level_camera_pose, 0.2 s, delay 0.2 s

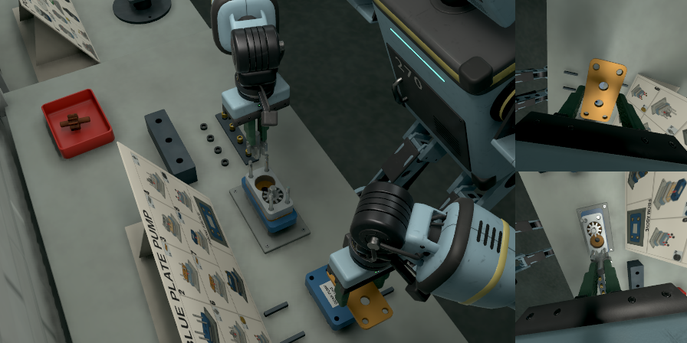R -11 767 680, 0 100 0, -88 0 -48, 13. L 153 794 378, 0 100 0, -89 0 -45, 58. Base. Camera 992, -1 79 61, 100 1 0
R497692420500600500412500452013 L538699344500600500411500455058 B500500500

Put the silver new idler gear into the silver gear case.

R501705418500600500411500455000 L538698345500600500411500455048
